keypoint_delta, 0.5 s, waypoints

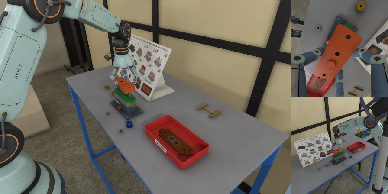R -116 419 807, -1 100 1, 82 0 57, 68, tips 0 -47 147, 34 20 146, -34 20 146. Base. Camera 568, -2 53 85, 100 4 0

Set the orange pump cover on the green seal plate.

R500504500512500509487500491t500513498i498491498m502492499 B500500500
